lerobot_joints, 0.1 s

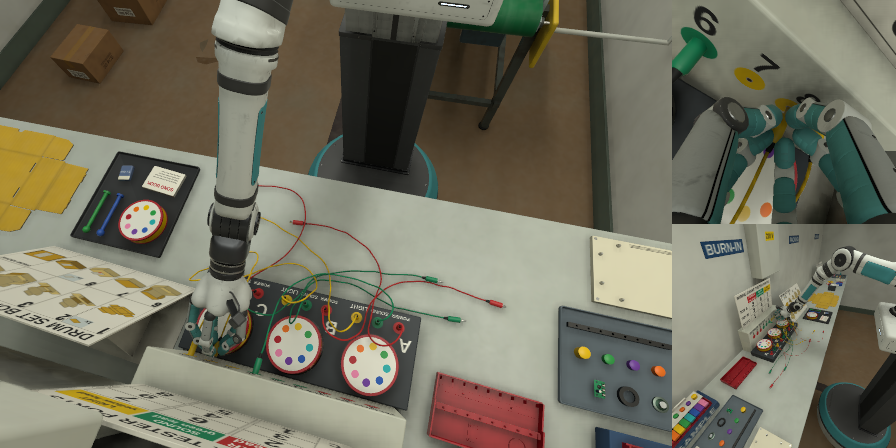R joints 15 70 78 -24 -20 118, 824 -154 140, 79 -8 -61, -20 -97 -14, 16, tips 0 -16 147, 15 -4 147, 9 13 147, -9 14 147, -16 -6 147. Torso joints 850. Base. Camera 808 116 819, -37 -15 -92, -24 97 -6
{"j1.pos": 15.0, "j2.pos": 69.6, "j3.pos": 77.6, "j4.pos": -24.3, "j5.pos": -19.9, "j6.pos": 118.0, "grip.pos": 10, "thumb_x.pos": 0.0, "thumb_y.pos": -16.3, "thumb_z.pos": 146.8, "index_x.pos": 14.9, "index_y.pos": -4.5, "index_z.pos": 146.6, "middle_x.pos": 9.1, "middle_y.pos": 12.5, "middle_z.pos": 146.6, "ring_x.pos": -9.4, "ring_y.pos": 13.6, "ring_z.pos": 146.6, "little_x.pos": -15.9, "little_y.pos": -5.8, "little_z.pos": 146.6, "t1.pos": 849.9, "forward.pos": 0.0, "left.pos": 0.0, "turn_left.pos": 0.0}

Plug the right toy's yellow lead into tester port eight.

{"j1.pos": 15.2, "j2.pos": 70.1, "j3.pos": 77.5, "j4.pos": -23.7, "j5.pos": -22.4, "j6.pos": 117.2, "grip.pos": 8, "thumb_x.pos": 0.0, "thumb_y.pos": -16.3, "thumb_z.pos": 146.8, "index_x.pos": 15.2, "index_y.pos": -4.5, "index_z.pos": 146.7, "middle_x.pos": 9.4, "middle_y.pos": 12.7, "middle_z.pos": 146.7, "ring_x.pos": -11.9, "ring_y.pos": -3.2, "ring_z.pos": 139.5, "little_x.pos": -8.1, "little_y.pos": 8.8, "little_z.pos": 140.1, "t1.pos": 849.9, "forward.pos": 0.1, "left.pos": 0.1, "turn_left.pos": 0.0}
